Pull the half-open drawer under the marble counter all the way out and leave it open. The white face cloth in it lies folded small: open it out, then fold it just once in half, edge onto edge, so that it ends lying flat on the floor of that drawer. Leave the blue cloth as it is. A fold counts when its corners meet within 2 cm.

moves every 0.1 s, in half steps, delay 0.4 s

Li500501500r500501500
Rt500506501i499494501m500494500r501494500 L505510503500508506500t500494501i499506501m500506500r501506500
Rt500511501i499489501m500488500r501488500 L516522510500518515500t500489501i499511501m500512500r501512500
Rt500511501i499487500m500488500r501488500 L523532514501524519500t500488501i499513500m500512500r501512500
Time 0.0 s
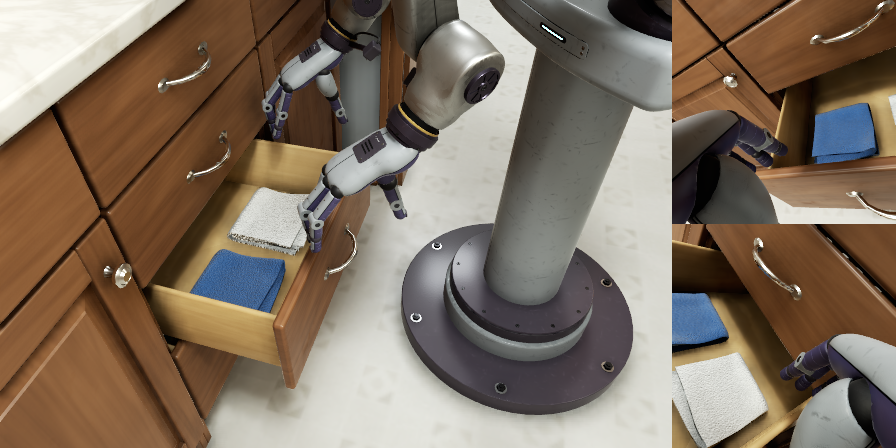C544 R482635457500600501403500478106t516488636i528615637m506616638r482616634 L501625382500600501598500522105t517512636i528385637m505384638r482384634

Rt500512500i499490500m500488500r501489500 L525534517501526521500t500488500i499511500m500512500r501512500
Rt500511500i499490500m500488500r501489500 L525536517501526521500t500489500i499510500m500512500r501512500
Rt500511500i499489500m500488500r501489500 L525536517503524521500t500489500i499512500m500512500r501512500
Rt500511500i499490500m500488500r501489500 L525536515503526521500t500489500i499511500m500512500r501512500
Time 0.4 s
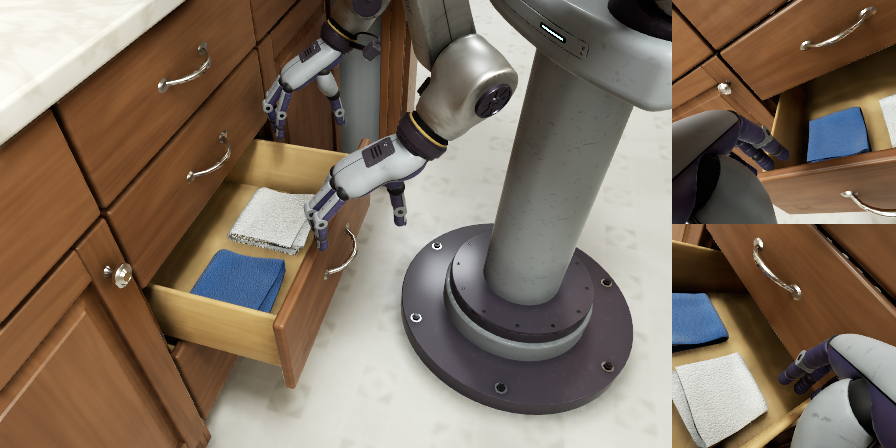C544 R482635457500600501403500478091t517498637i527604638m506605638r483605634 L504629384491600501599508511090t517502637i527396638m506395638r483395634

Rt500510500i499490500m500488500r501488500 L523534514502526523500t500490500i499511500m500512500r501512500
Rt500509500i499489500m500488500r501488500 L521536516502524523500t500491500i499512500m500512500r501512500
Rt500509500i499488500m500488500r501488500 L516538519503522521500t500491500i499511500m500511500r501510500
Rt500509500i499494500m500495500r500494500 L509542523503518519500t500491500i499506500m500505500r500505500
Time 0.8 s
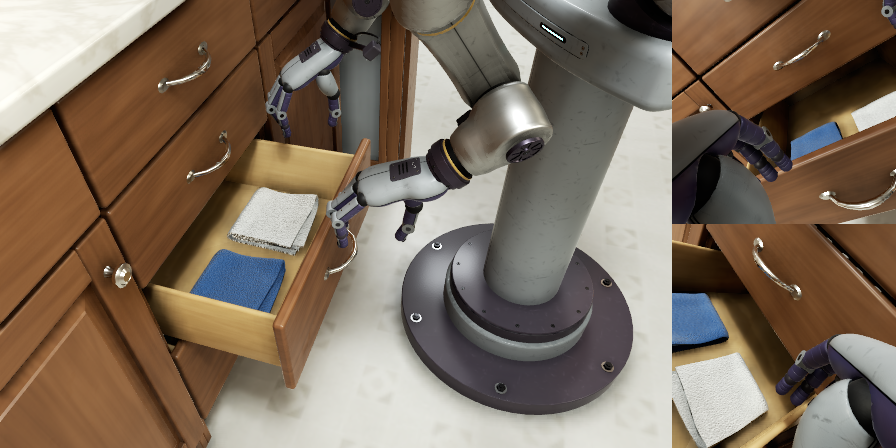C544 R482635457500600501403500478064t517511637i526591638m506591638r485592634 L508636387477597505597524492062t517489637i526410638m505409638r485409634

Rt500509500i499494500m500496500r500495500 L501544527503516519500t500498499i500503499r500503500
Rt500507499i499493499m500496499 L494546530503512519500t501488498i499509498m500505499
Rt500501500i500497500m500498500 L488546530504508517500t500497500i500501500m500502500
Rt500505499i500496499m500498499 L482548530503504513500t500491498i500505499m500503499
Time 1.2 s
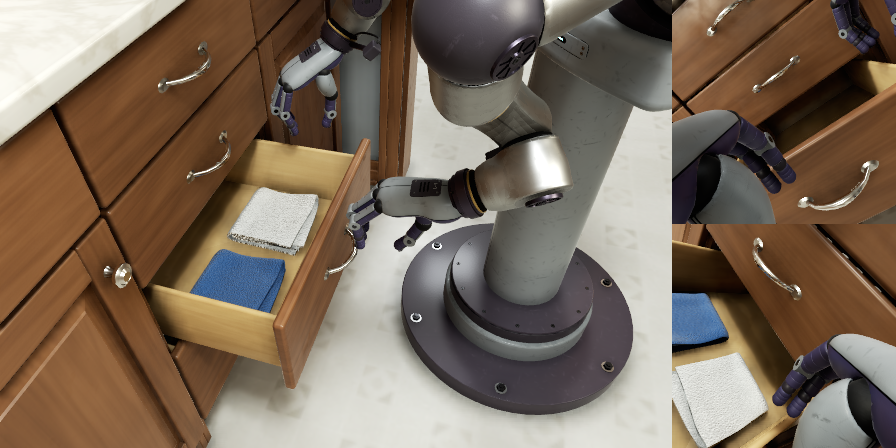C544 R482635457500600501403500478038t517524637i525578638m505577638r486578634 L511645393461591512588540476037t517476637i525423638m505423638r486422634

Rt500500501i500501500m500501500 L481546526504502509500t499503501i500496501m500499500
Rt500500501i500501500 L480544520502500507500
Rt500498500 L484542514
L487540511
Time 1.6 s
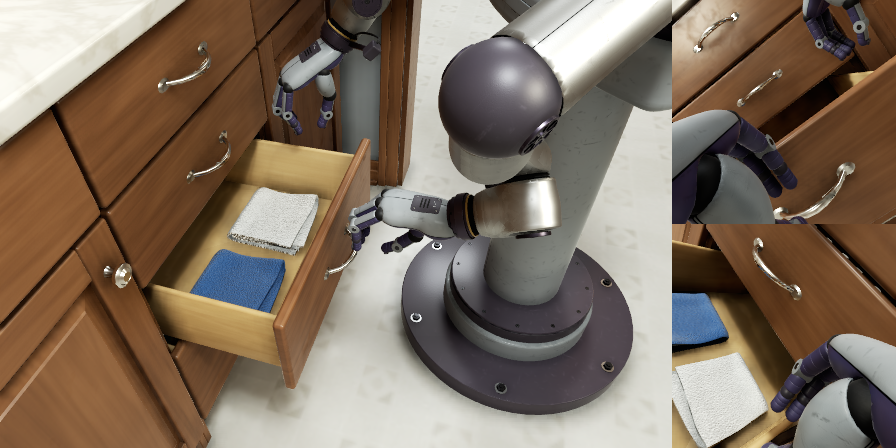C544 R482635457500600501403500478029t517528637i524573638m506574638r486576634 L508654399453587516582550472027t517470636i524427637m505425638r486423634

L488538505500500500500
L491528502
hold
Li500502499r500503499
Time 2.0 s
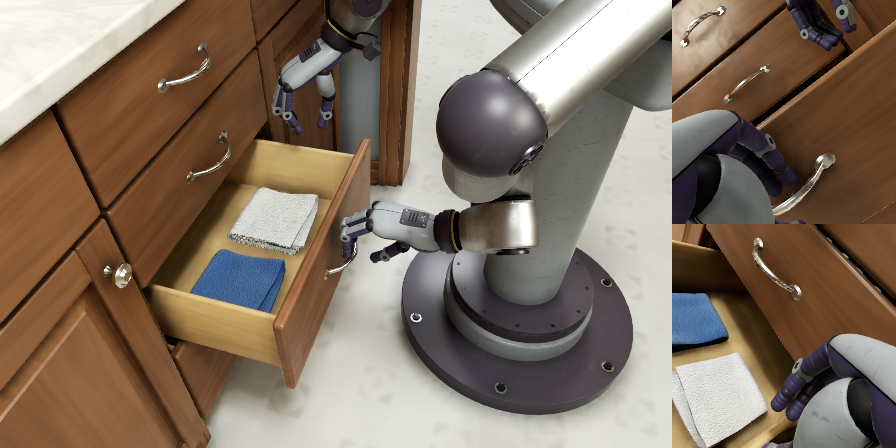C544 R482635457500600501403500478030t516528637i525574638m505575637r486576634 L504663402450585517580553473032t516473637i525424638m506425637r486423634

Lr500504499
Lt500498500r500503499
L502502501t500494500i500500501m500504500r500502499
L502504501i500499500
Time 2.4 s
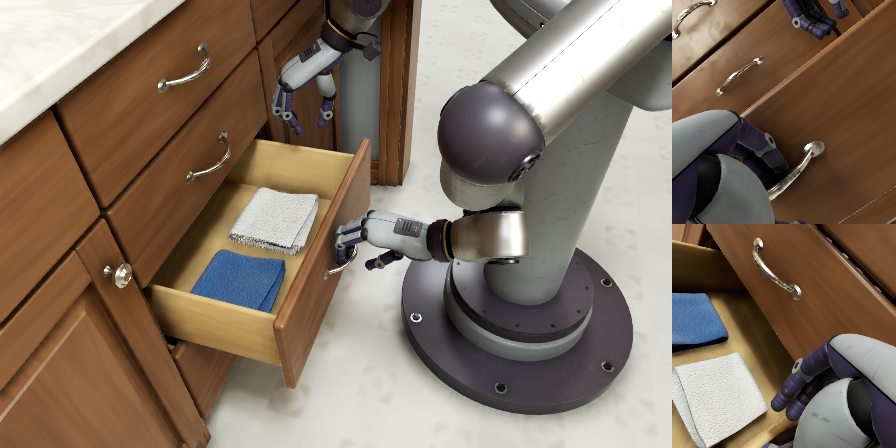C544 R482635457500600501403500478030t516528637i525574638m505575637r486576634 L503667402450585517580553473033t516473637i525423638m505424638r486421634

Lt500495500m500504500r500501500
L501502498t500496500m500505500
L501502498t500496500m500499500r500501500
Lt500496500m500499500
L511502497t500496500
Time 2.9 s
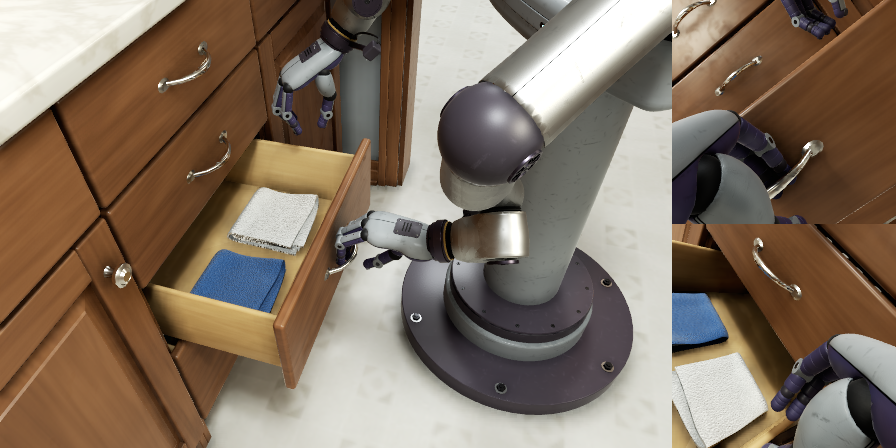C544 R482635457500600501403500478030t516528637i525574638m505575637r486576634 L503667402450585517580553473025t516467637i525422638m506428638r486421634

L524500494t500496500i500499500
L540500488t500496500r500502499
L552500483t500496500
L561500481t500496500r500502499
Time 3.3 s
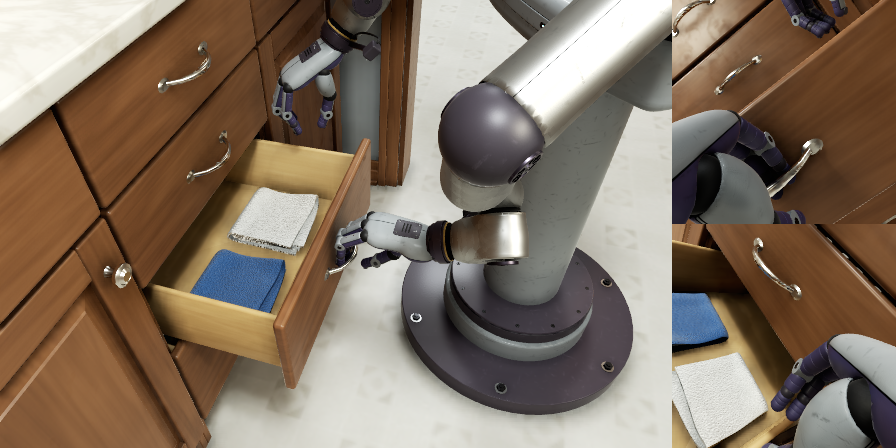C544 R482635457500600501403500478030t516528637i525574638m506575637r486576634 L504667402450585517580553472022t517463637i525421638m505427638r486419634

L566500478t500496500r500501500
L570498477t500496500
L571498475i500500501r500501500
L568500476502500501500t501493497i500505499m500504499r500502499
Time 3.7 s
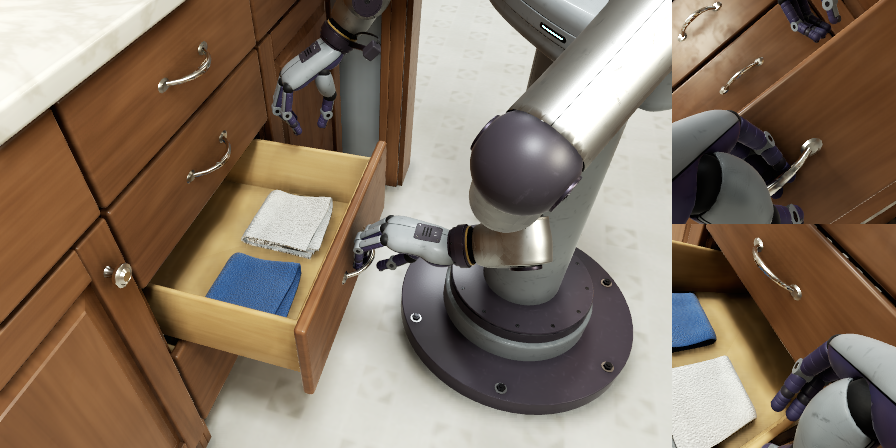C544 R482635457500600501403500478030t516528637i525574638m505575637r486576634 L514667399450585517580553472018t517458637i525420638m505427638r486419634

L566500478t502484492i499512497m500507497r500504499
L561498479t503475487i499518495m500511496r500506499
L555498479t502479488i499516495
L548498482t502485492i499512497r500504499
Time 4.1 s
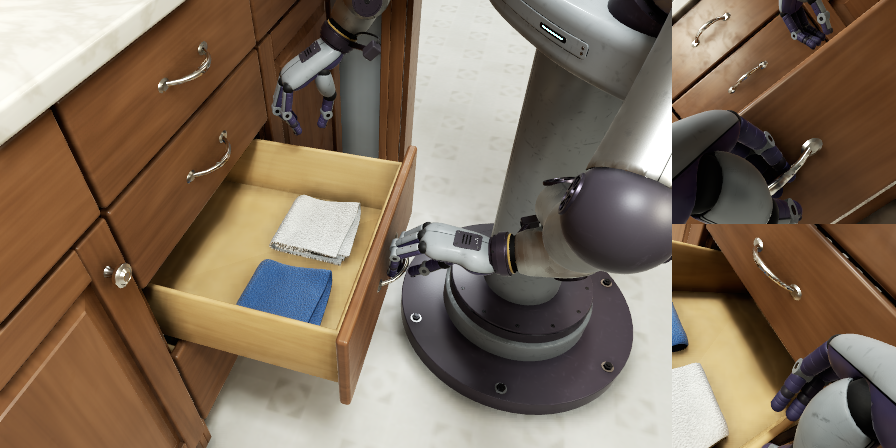C544 R482635457500600501403500478030t516528637i525574638m506575637r486576634 L528668394450585517580553472013t517453637i525420638m506426638r485418634

L539498485r500504499
L525498490
Lt501485492i499511497m500505498
L509496496i499513496m500507497
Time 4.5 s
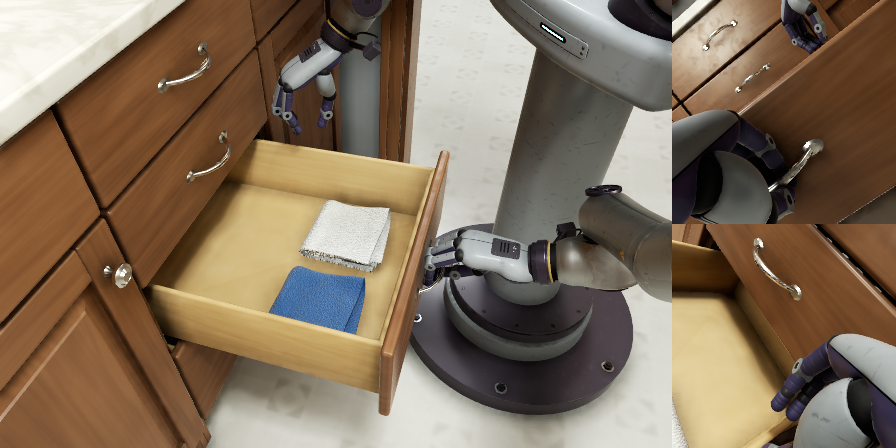C544 R482635457500600501403500478030t516528637i525574638m505575637r486576634 L540668390450585517580553472000t519442631i524429636m505433636r486423633

Li499514496
Li499513496r500504499
Lt501494497i500506499m500503499r500502500
Lt500501500i500499500m500499500r500501500
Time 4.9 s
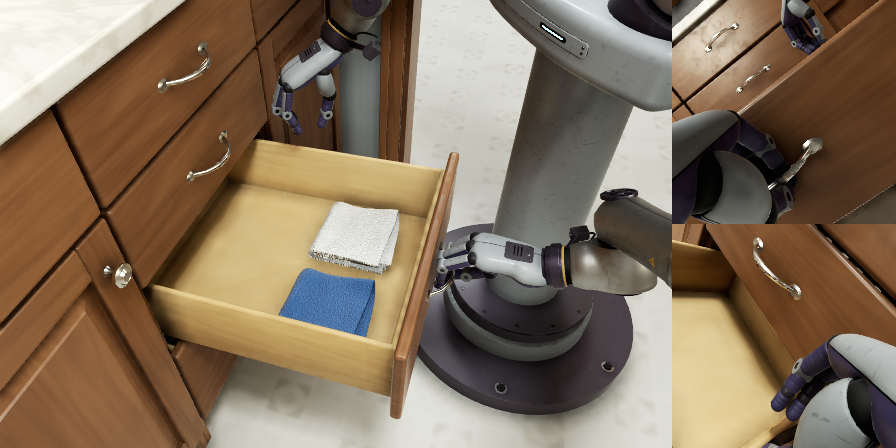C544 R482635457500600501403500478030t516528637i525574638m506575637r486576634 L543668389450585517580553472000t519440631i524426637m506432637r486422634

Lt500501500r500499500
Lt500502500i500500499m500499500r500499499
Lt500502500i500500499m500500499r500499499
Lt500503500i500499500m500499499r500499499
Lt499518503i500495500m500495499r500496500
Lt499523504i501494500m500495499r500496500
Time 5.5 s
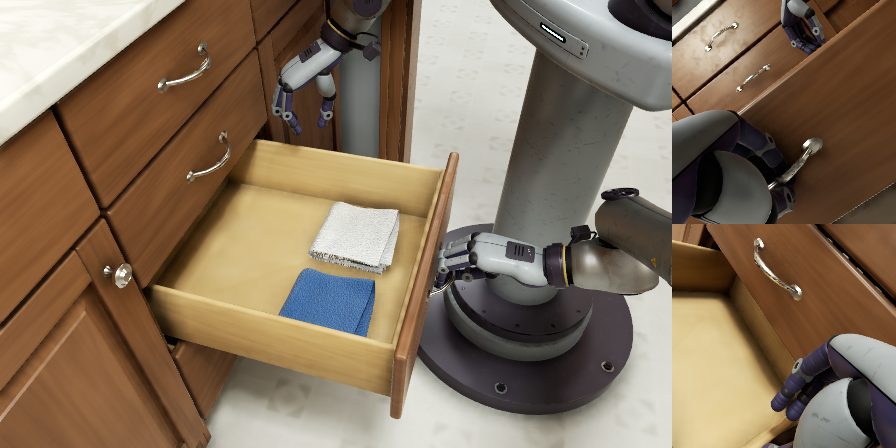C544 R482635456500600501403500477030t516528637i525574638m505575637r486576634 L543668389451585517581552472000t518442631i525422638m506428638r486419634

Lt499522504i501494500m500495499r500496500
Lt499514502i500498500m500498500r500499500
R507502498500498500500 L502486499t499507502i500502501m500501501r500501500
R518502494500492500500 L507464496t499504501i500504500m500503501r500503500
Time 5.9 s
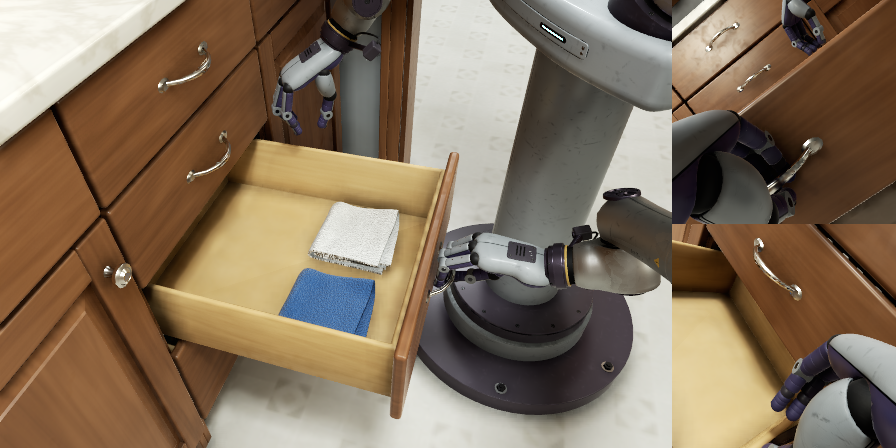C544 R482635456500600501403500478030t516528637i525574638m506575637r486576634 L544668389450585517580553472014t518452633i525418638m506423637r485415634

R525504492500490500500 L508450494499502498500i500505500m500504500r500504500
R527504492500490500500 L504450491497508495500t500501500i500505500m500504500r500505500
R527504492500490500500 L499454487496514493500i500505500m500502500r500505500
R525504492500490500500 L496454484494518490500i500505500r500505500
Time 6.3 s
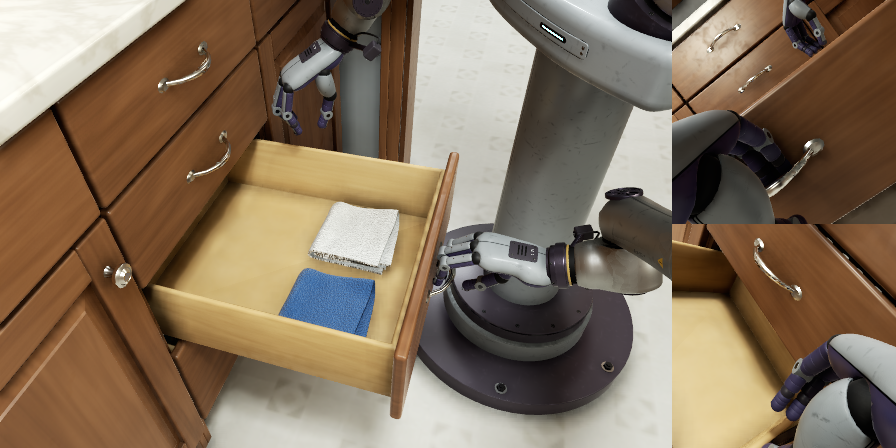C544 R483635456500600501403500476030t516528637i525574638m506575637r486576634 L544665389450585517580553472035t517470636i525416638m506421638r485414634

R527504492498488499500 L490456481493522488500i500504500r500504500
R527504492498488499500 L487458480492528483500r500504500
R527506492500490500500 L483458479489530480500r500503500
R525504492500490500500 L480458480489530480500
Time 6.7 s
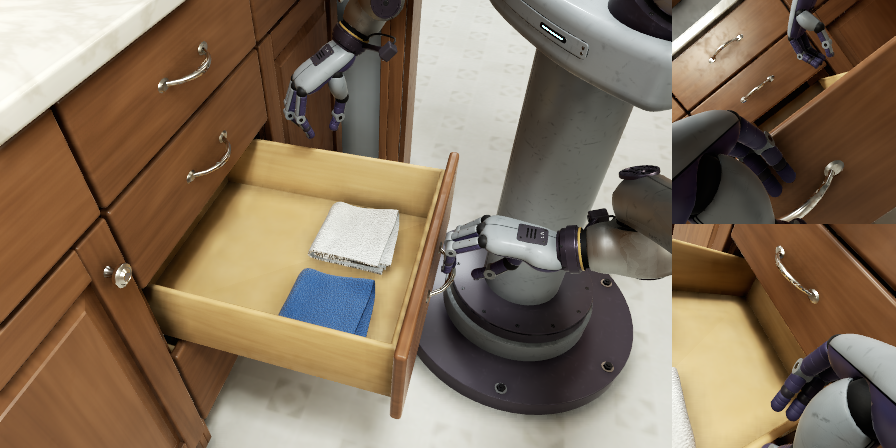C544 R489636454500600501405500469030t516528637i525574638m505575637r486576634 L545655386455588518580548465031t516472637i525422638m506425638r486419634

R525504492500488500500 L476460488488530482500
R527504492500488500500 L468464496486530482500
R527504492500490500500 L459470508486530482500
R527504492498490499500 L449472520484530483500
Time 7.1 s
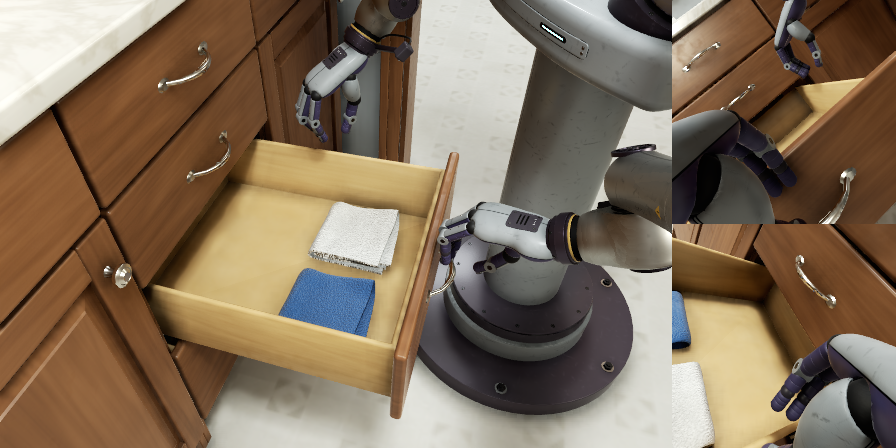C544 R495637453500600501408500461030t516528637i525574638m506575637r486576634 L543645382470594519577535446030t516472637i525425638m506425638r486424634

R527504492498488499500 L442480532482528483500
R525504492500488500500 L437492544483524485500
R525504492500490500500 L437506552487522488500
R525504492500490500500 L440518557488518491500
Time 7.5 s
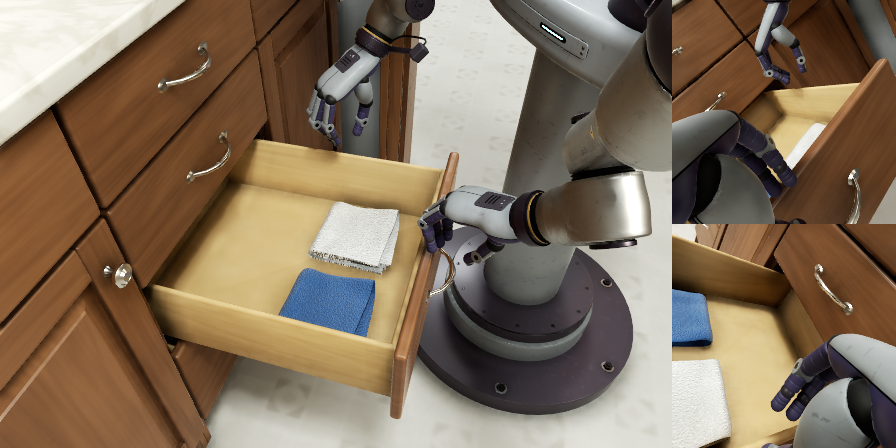C544 R500637451500600501412500453030t516528637i525574638m505575637r486576634 L536638382486598514566519427030t516472637i525425638m505425638r486424634

R527506492500490500500 L443534562491514496500
R527504492500488500500 L448548565496512499500
R527504492498488499500 L455560563500508500500
R527504492498490499500 L457566561502506501500
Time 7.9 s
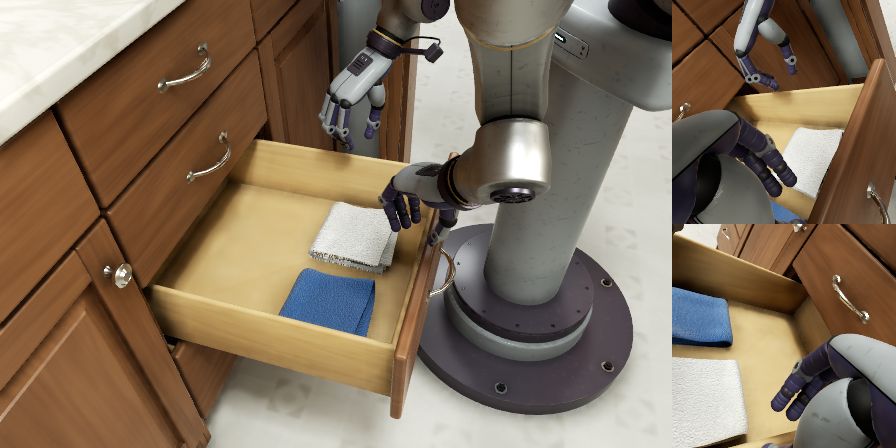C544 R506638449500600500416500446030t516528637i525574638m505575637r486576634 L523637391498600503553504415030t516472637i525425638m505425638r486424634

R527504492501490498500 L466572553505504503500
R525504492500490500500 L473578541507502506500
R518504494500492500500 L484558523507500504500
R509502496 L494528509503500503500
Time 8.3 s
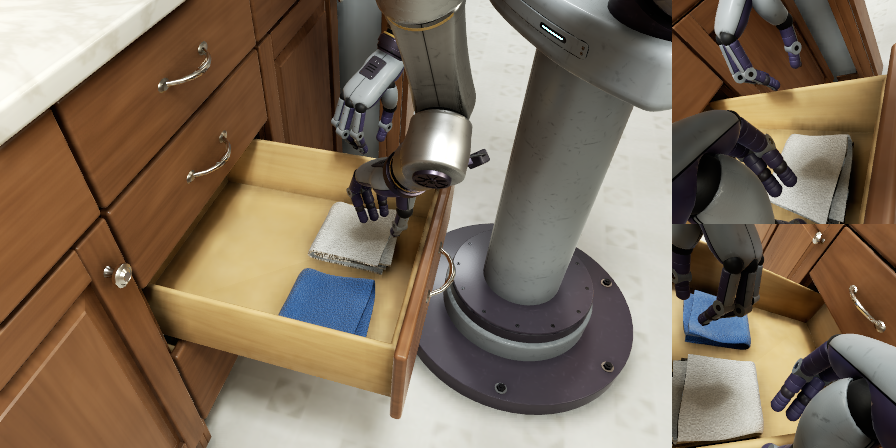C544 R511639447500600500421500439030t516528637i525574638m505575637r486576634 L512649405500600501546500411030t516472637i525425638m506425638r486424634

R502500499
L500500500
hold
L498514499
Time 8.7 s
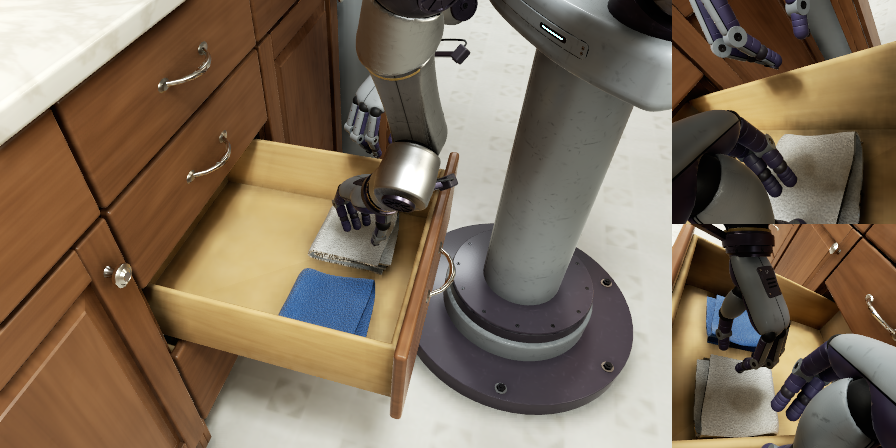C544 R516640446500600500425500434030t516528637i525574638m505575637r486576634 L507662413499600505544505411030t516472637i525425638m506425638r486424634

L496536499
L496546499
L496544499
L496534499
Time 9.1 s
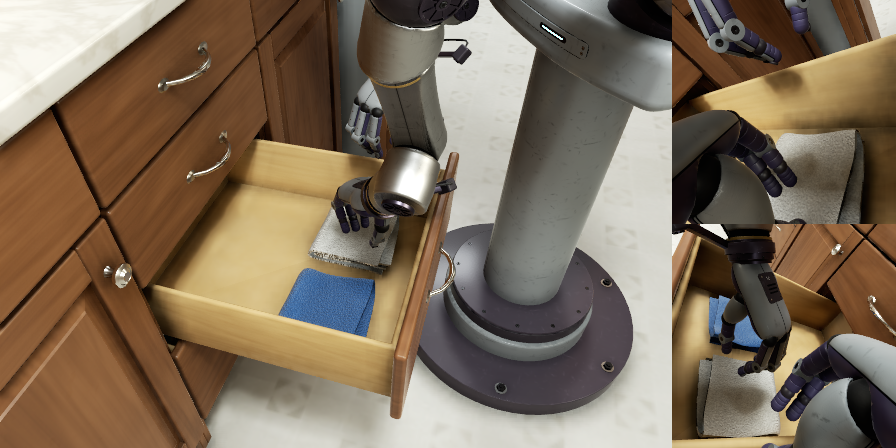C544 R516640446500600500425500434030t516528637i525574638m505575637r486576634 L506664413498600504544505411030t516472637i525425638m505425638r486424634

L498528499
L500518500
hold
L500510500
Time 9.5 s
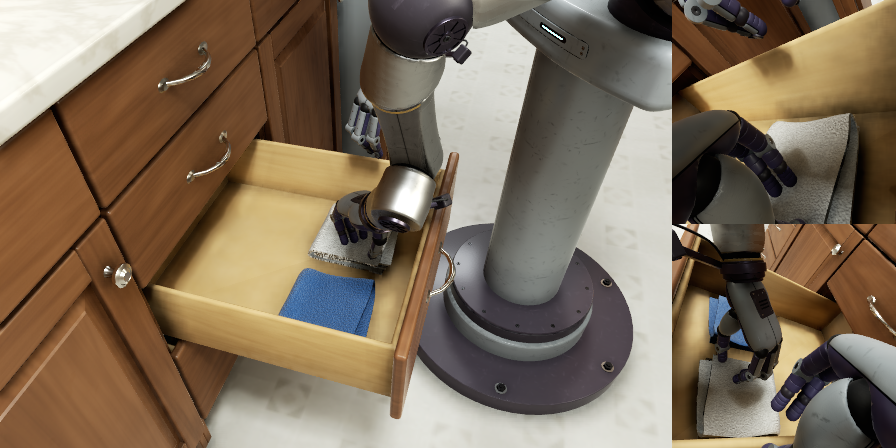C544 R516640446500600500425500434030t516528637i525574638m506575637r486576634 L506672412498600505544505411030t516472637i525425638m505425638r486424634

hold
Lt500502501
Lt500497500i500504500m500504500r500505500
hold
Lt500496500i500504500
Li500505500m500504500r500505500
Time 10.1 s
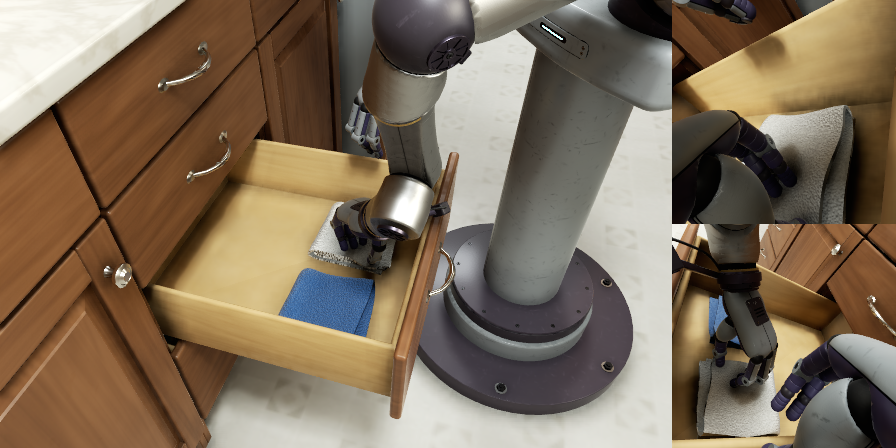C544 R516640446500600500425500434030t516528637i525574638m505575637r486576634 L506674412498600504544505410029t517471637i525426638m506426637r486425634

Lt500501500i500505500m500504500r500505500
Li499506500m500504500r500505500
Li499506499m500504500r500505500
Li499507499m500504500r500505500
Li499507499m500504500r500505500
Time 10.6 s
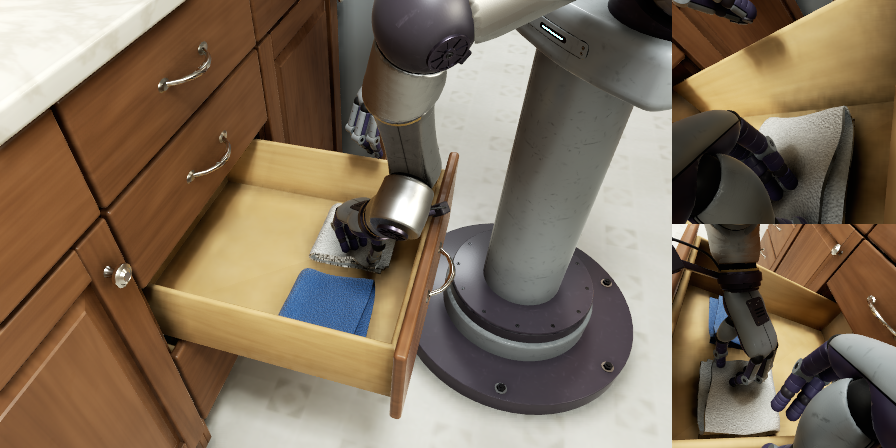C544 R516640446500600500425500434030t516528637i525574638m505575637r486576634 L505674412497600504544505410024t517470637i524429638m506430637r487432634

Lm500504500r500505500
Li500501499m500504500r501506500
Lm500504500r501506500
Lm500504500r501506499
Li500499500m500505500r501506499
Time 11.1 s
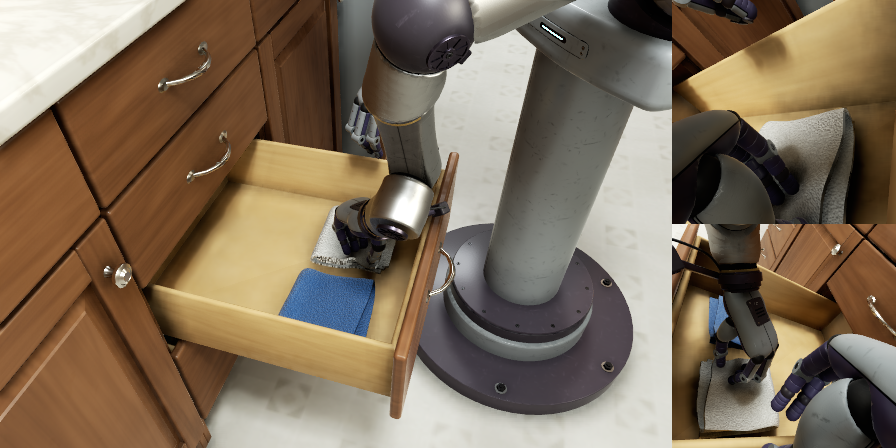C544 R516640446500600500425500434030t516528637i525574638m506575637r486576634 L505674412497600504544505411020t517471636i524435638m505435637r487437634

Lm500505500
Lt499493499i500502500m500501499r500497500
Lt500480495i499509497m500505497
Lt502469490i499515494m500508495r500497500
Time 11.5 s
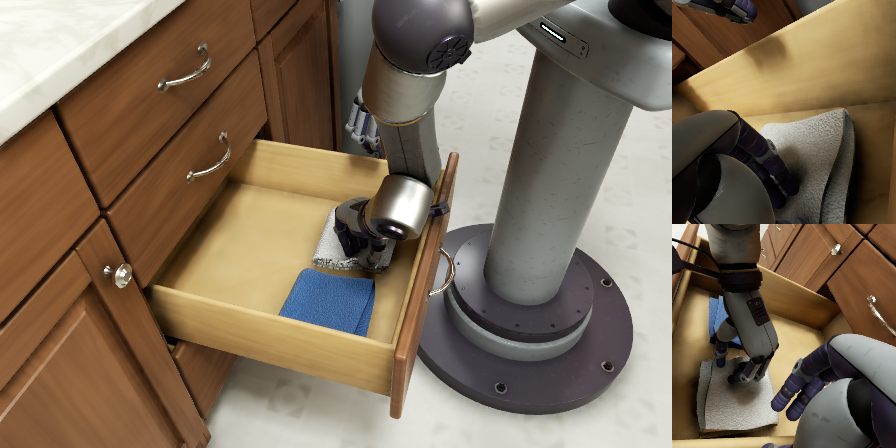C544 R516640446500600500425500434030t516528637i525574638m505575637r486576634 L505674412497600504544505410018t518471636i524435637m506439638r488444634

R500506492500502500500 L499498504t503470489i499516494m500509496
R503514480500506500500 L495480511i499513495m500508497
R505518474500510500500 L486468521502504501500i499513495m500509497r500501500
R503518472500510500500 L476464529504510501500t503477490i499514494m500511496r500502500
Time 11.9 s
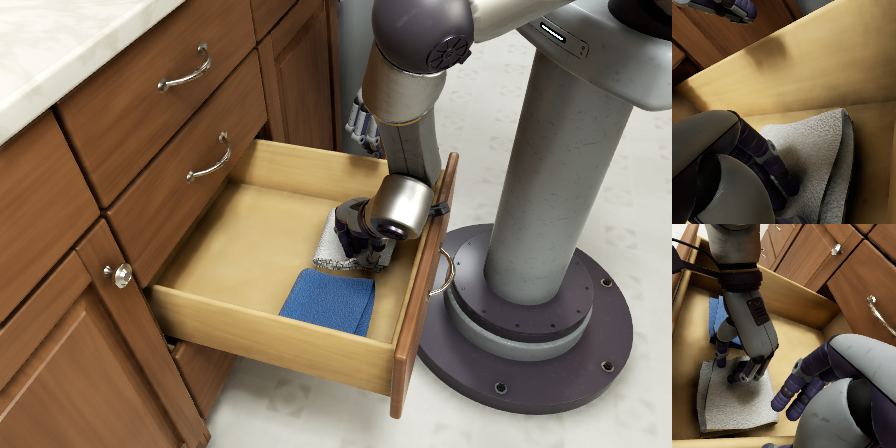C544 R516640446500600500425500434030t516528637i525574638m505575637r486576634 L505674412497600504544505411002t517459634i523440636m505441636r488443634

R504518470500510500500 L468464535504516499500t503476489i499515494m500512495r500503500
R504520470500510500500 L463464540504520501500t503475489r500503500
R503520472500510500500 L460470541506524502500t503474489i499515494m500512495
R502522469500508500500 L458474543508526500500i499515494r500502500
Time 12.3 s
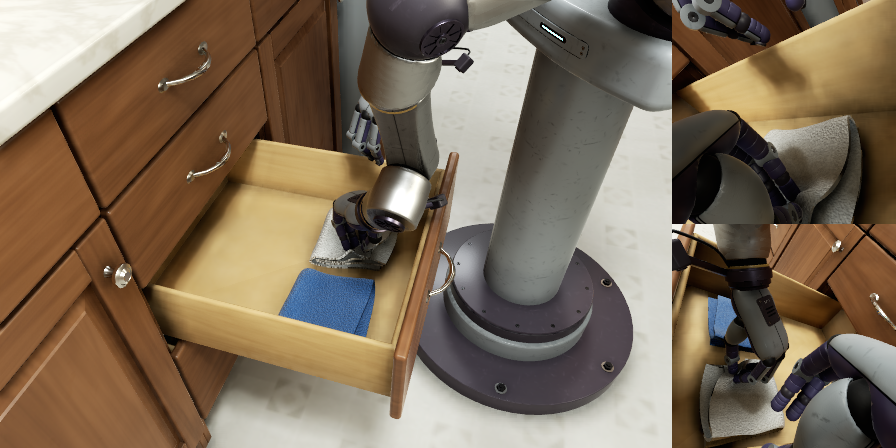C544 R517643442500600500421500438030t516528637i525574638m506575637r486576634 L503669416497600505543506410001t517458634i523441636m506441637r488443634

R499526465499506502500 L461478539506524500500i499516493m500512494
R496530460499506502500 L468482535505522497500t503472488i499517493m500513494
R491532456499506504500 L474486528505518497500
R488536449497504503500 L483490518503516495500
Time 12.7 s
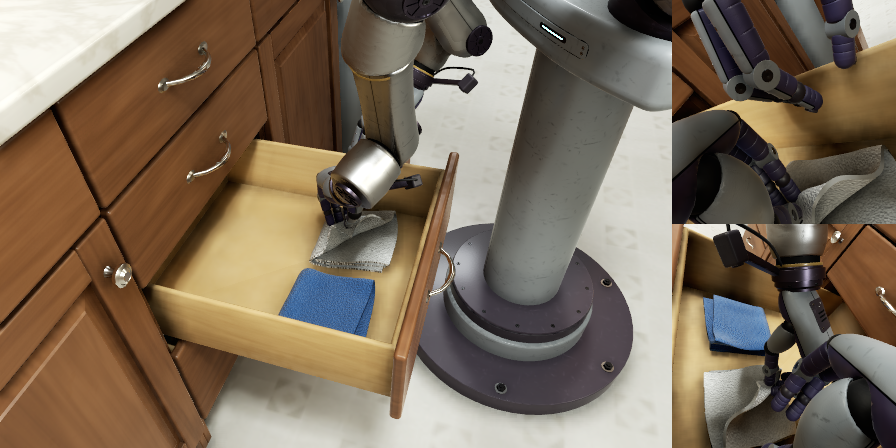C544 R517648434500600500417500445030t516528637i525574638m505575637r486576634 L494661425498600509525509404000t517459635i523442637m506443638r488446634

R487542447497504503500 L491494510504512493500i499518492m500513493
R482546442497502505500 L497500503502508492500t503471487m500514493
R486534457 L500502500500506494500
R495514480499500502500
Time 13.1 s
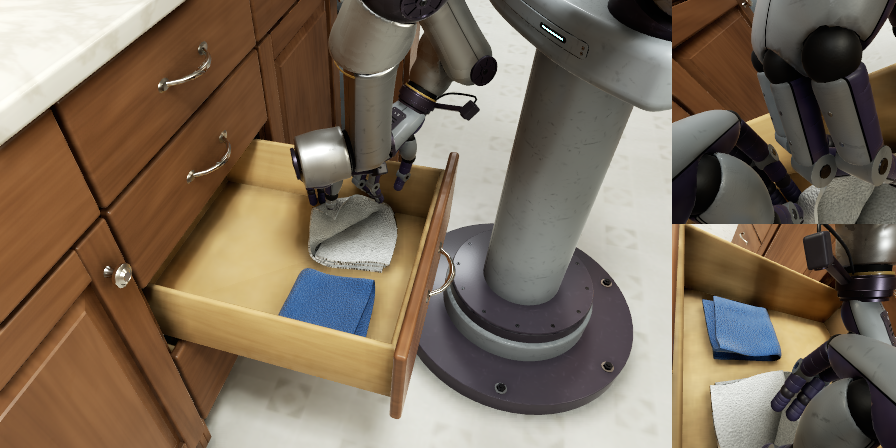C544 R515655425498600499415498448030t516528637i525574638m506575637r486576634 L488658432502599510511510401000t518459635i523442637m505443639r488447634

R499502496
Lt503470487
R499500502
hold
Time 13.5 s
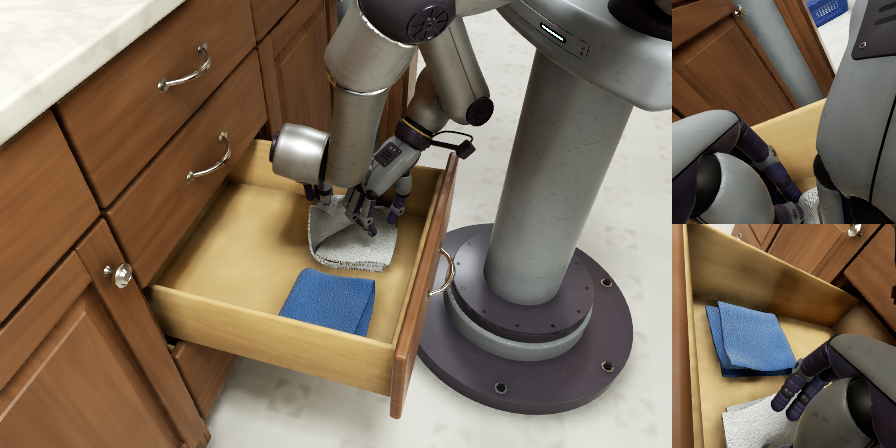C544 R513662416496600497414495449030t516528637i525574638m506575637r486576634 L487658432506599510507509401000t518459636i523443637m506444639r488447634

R500502500 Li498519492
R498518499500504500500 Lm500514493
R497538497500506500500 Lt503470487
R495544497 Lt503469486
R497538497500498500500 Lt503468486m500514492
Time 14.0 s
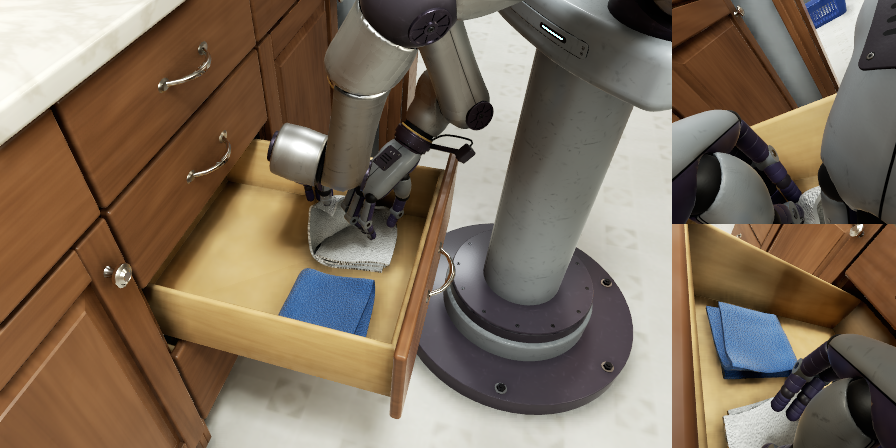C544 R513662416496600497414495449030t516528637i525574638m505575637r486576634 L487658432506599510507510401000t518459636i523442638m506444639r488447634

R498530499500490500500 Li498519491
R500526500500482500500
R500516500500486500500
hold
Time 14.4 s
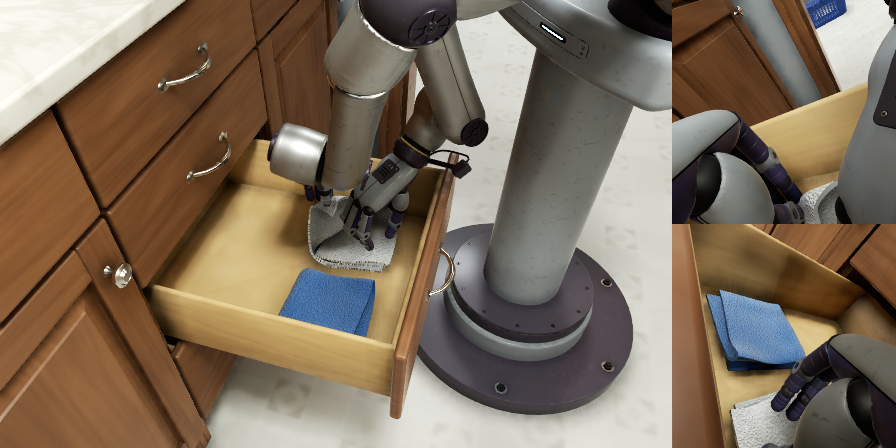C544 R512671415496600497413495450030t516528637i525574638m506575637r486576634 L487658432506599510507510401000t518459636i523443638m505444640r488447634

hold
hold
R500506500
R500508500m500500501
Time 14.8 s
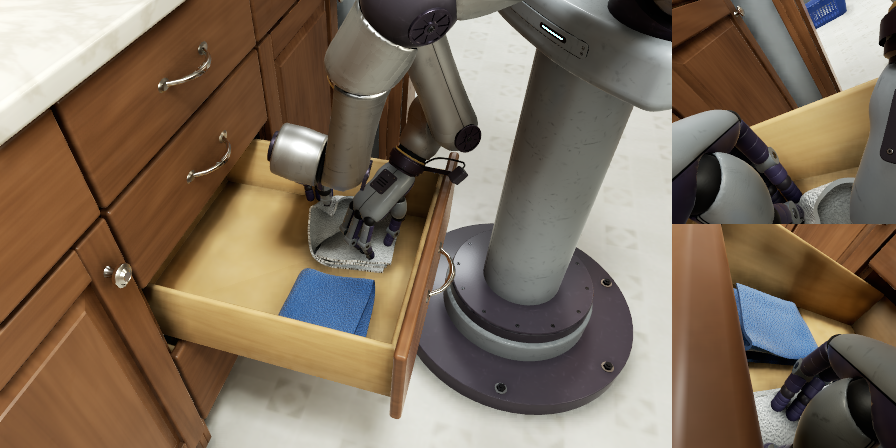C544 R512674416496600497418495444030t517528637i525574638m506575637r486576634 L487658432506599510507510401000t518459636i523443638m506444640r488447634

R500506500i500501500
hold
hold
Rt500504500i500496500m500495500r501494500
hold
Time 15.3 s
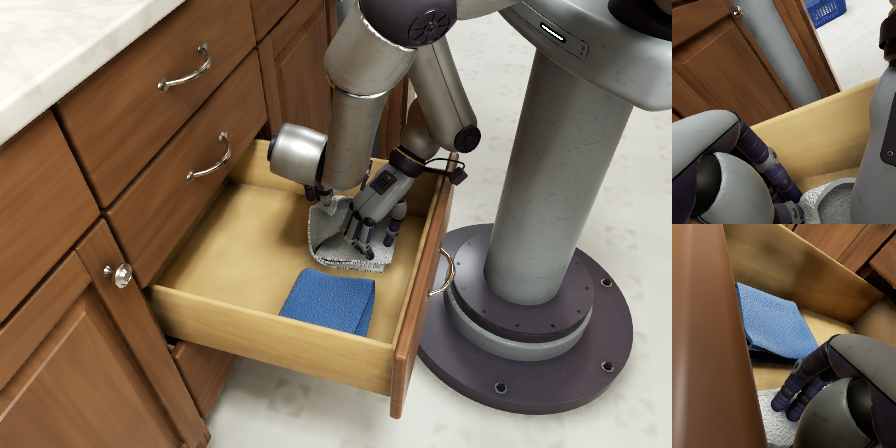C544 R512675415496600497417495444030t517528637i525574638m505574638r486576634 L487658432506599510507510401000t518459636i523443638m506444640r488447634

Rt500504500i500496500m500494500r501494500
Rt500504500i500495500m500494500r501494500
Rt500504500m500494500r501494500
Rt500505500i500495500m500494499r501494500
Rt500505500i500495500m500494499r501494500
Rt500506500i500495500m500494500r501494500
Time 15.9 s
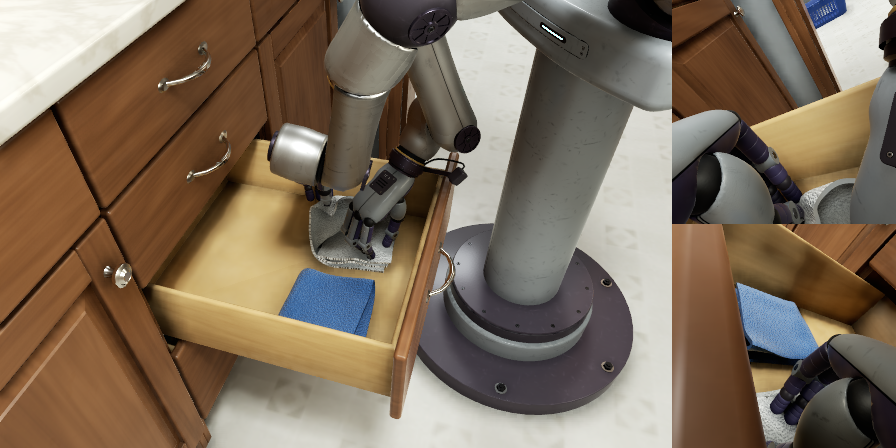C544 R512675415496600497417495444023t517530637i524570638m505570638r487569634 L487658432506599510507510401000t518459636i523443638m506444640r488447634

Rt500506500i499494500m500495500r501494499
Rt500507500i499494500m500495500r501494499
Rt500508499i499494499m500494499r501494500
Rt500509499i499493499m500494499
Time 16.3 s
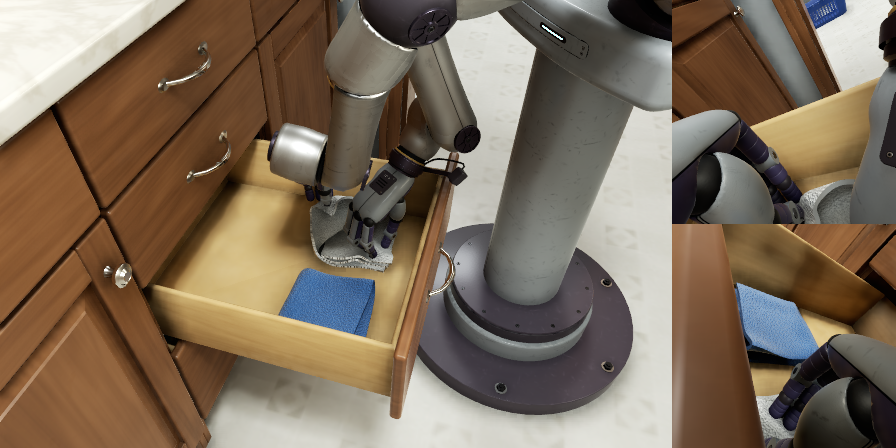C544 R512674415496600497418495444014t517534637i524565638m505563638r487562634 L487658432506599510507510401000t518459636i523443638m506444640r488447634

Rt500503499i499493499m500494500r500497500
Rm500494499
Rt500511497i500495498m500497498
R503508503t502524492i499489495m500494496
